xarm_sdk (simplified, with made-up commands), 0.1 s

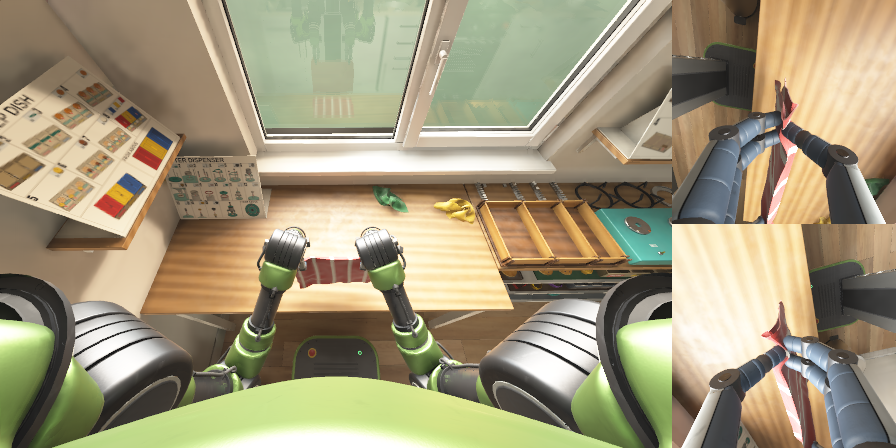R 376 -98 1043, -2 0 -100, -99 15 2, 0, tips 0 -7 144, 12 8 145, -12 7 146. L 376 113 1044, -2 0 -100, 100 10 -2, 0, tips 0 6 144, 12 -9 146, -12 -9 146. Base. Head 0 58. Camera 101 0 1708, 53 0 -85, 0 -100 0
right.set_servo_cartesian([376.5, -97.9, 1042.7, 179.1, 0.0, -98.7])
right.set_gripper_position(0)
right.move_thumb(0.0, -6.5, 143.7)
right.move_index(11.5, 7.7, 144.9)
right.move_middle(-11.5, 7.2, 145.8)
left.set_servo_cartesian([376.3, 112.7, 1044.0, -178.9, 0.1, 95.6])
left.set_gripper_position(0)
left.move_thumb(0.0, 5.8, 143.5)
left.move_index(11.5, -9.4, 145.8)
left.move_middle(-11.5, -8.8, 145.6)
base.move(0.0, 0.0, 0.0)
head.move(-0.1, 58.0)

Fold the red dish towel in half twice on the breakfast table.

right.set_servo_cartesian([377.1, -98.1, 1042.3, 179.1, 0.0, -98.7])
right.move_thumb(0.0, 18.8, 127.1)
right.move_index(11.5, -11.8, 135.0)
right.move_middle(-11.5, -15.2, 134.5)
left.set_servo_cartesian([376.8, 113.1, 1043.4, -178.9, 0.0, 95.7])
left.move_thumb(0.0, -19.5, 127.6)
left.move_index(11.5, 11.1, 135.4)
left.move_middle(-11.5, 12.0, 135.7)
base.move(0.1, -0.1, 0.0)
